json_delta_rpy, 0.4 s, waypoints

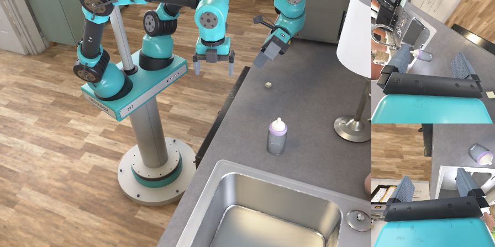R 650 -122 285, 0 0 -100, 85 53 0, 94. L 698 86 223, 1 -92 -40, -59 32 -75, 94. Camera 1237 -789 939, -53 47 -70, 73 68 -10

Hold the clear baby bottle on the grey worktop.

{"right": {"position": {"x": 53.8, "y": 16.2, "z": -36.4}, "rotation": {"roll": 0.0, "pitch": 0.1, "yaw": -21.2}}, "left": {"position": {"x": 43.0, "y": -48.0, "z": -55.9}, "rotation": {"roll": -14.7, "pitch": 16.2, "yaw": 18.0}}}
